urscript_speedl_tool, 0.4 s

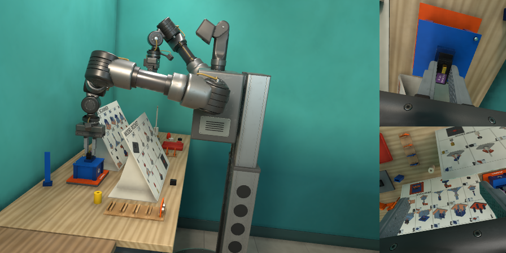R -173 133 1423, 0 100 0, -4 0 -100, 110. L -384 427 1172, 0 100 0, -100 0 4, 19. Base. Camera 546, 2 23 97, 99 -10 0

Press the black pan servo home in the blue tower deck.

speedl(in_tool([0.000, 0.000, 0.000, 0.00, 0.00, 0.00]), a=5) # right
rq_move(0) # right
speedl(in_tool([0.000, -0.001, 0.014, 0.00, 0.00, 0.00]), a=5) # left
rq_move(255) # left
set_base([0.000, 0.000, 0.000])
